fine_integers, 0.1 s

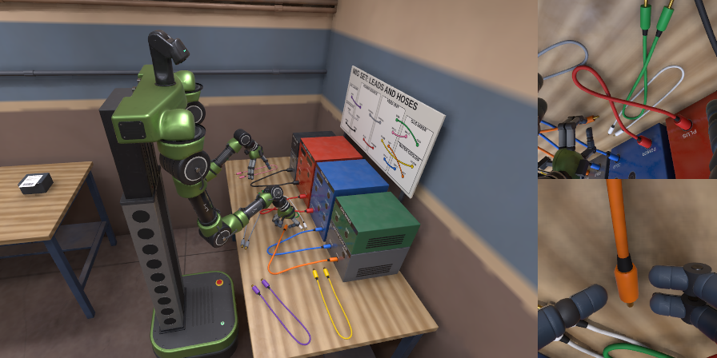R 514 17 21, 7 12 -99, -86 51 0, 29, tips 0 -23 128, 12 23 130, -12 23 130. L 428 303 189, 18 -25 -95, 82 58 0, 126, tips 0 75 146, 12 -74 147, -12 -74 147. Base. Camera 162 -1020 1061, 19 80 -56, 98 -20 4
51359,1674,2128,-15030,26237,1040,2920,0,-2294,12802,1151,2333,12971,-1152,2338,12972,42773,30251,18899,13117,25354,-2056,12610,0,7539,14589,1151,-7431,14680,-1152,-7412,14668,0,0,0

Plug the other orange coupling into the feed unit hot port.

51316,1648,1359,-15033,26345,972,2670,0,-2095,12801,1152,2133,12971,-1152,2138,12972,42782,30258,18888,13118,25356,-2060,12610,0,7532,14594,1151,-7421,14688,-1151,-7402,14675,2,13,1
